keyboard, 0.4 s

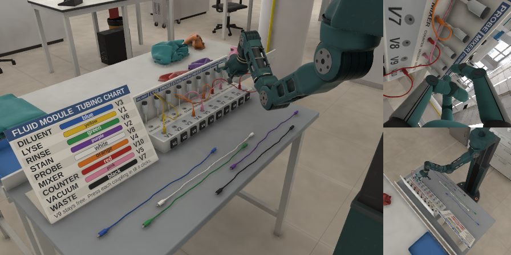R 139 554 1335, -48 54 69, -41 -84 37, 27, tips 0 29 107, 16 9 152, -16 9 153. Base. Camera 1625, 0 54 84, 100 0 0

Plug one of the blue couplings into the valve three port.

> d4 f26 s13 k2 l1
